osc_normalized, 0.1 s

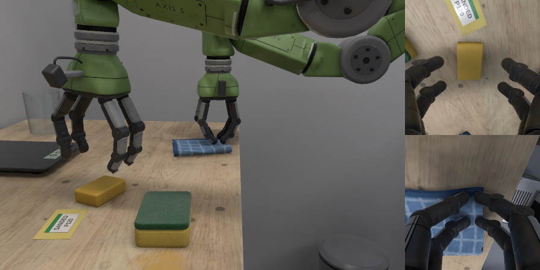R 499 -224 18, 0 0 -100, -97 -25 0, 5, tips 18 -11 147, 18 10 147, -18 11 147, -18 -10 147. L 665 91 73, 8 -1 -100, 93 -35 8, 72, tips 18 44 147, 18 -44 147, -18 -44 147, -18 44 147. Camera 461 593 240, 9 -96 -26, -100 -9 0

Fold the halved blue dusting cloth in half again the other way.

[0.000, 0.000, 0.000, 0.000, 0.000, 0.000, 0.90, 0.000, 0.000, 0.000, 0.000, 0.000, 0.000, 0.000, 0.000, 0.000, 0.000, 0.000, 0.000, 0.000, 0.000, 0.000, 0.000, 0.000, 0.000, -0.14, 0.000, 0.000, 0.000, 0.000, 0.000, 0.000, 0.000, 0.000, 0.000, 0.000, 0.000, 0.000]
